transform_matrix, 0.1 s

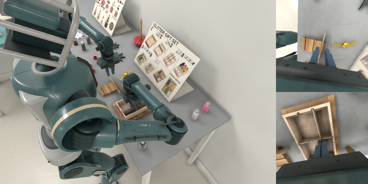R 317 -24 42, 0 0 -100, 0 -100 0, 1. L 305 218 101, 0 0 -100, 100 0 0, 20. Base. Camera 55 -528 868, 32 54 -78, 86 -51 0
right matrix: 1.000 0.005 -0.001 0.317 0.005 -1.000 -0.002 -0.024 -0.001 0.002 -1.000 0.042; gripper: 0.001
left matrix: -0.002 1.000 -0.004 0.305 1.000 0.002 -0.002 0.218 -0.002 -0.004 -1.000 0.101; gripper: 0.020
base: 0.000 0.000 0.000

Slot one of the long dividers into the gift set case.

right matrix: 1.000 0.004 0.000 0.317 0.004 -1.000 -0.002 -0.024 0.000 0.002 -1.000 0.042; gripper: 0.014
